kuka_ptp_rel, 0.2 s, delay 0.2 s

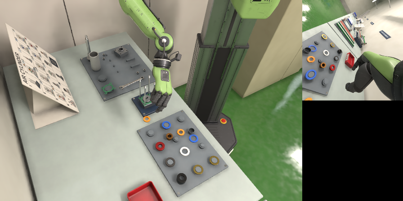R joints -40 83 129 -46 55, 399 -379 180, 22 -37 -90, 95 30 11, 29, tips 15 16 124, 15 77 125, 6 44 74, -10 40 66. Torso joints 856. Base. Camera 963 -424 881, -64 3 -77, 1 100 3

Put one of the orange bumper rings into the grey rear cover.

PTP_REL {A1 1.16, A2 -2.34, A3 -0.80, A4 -2.80, A5 1.86}
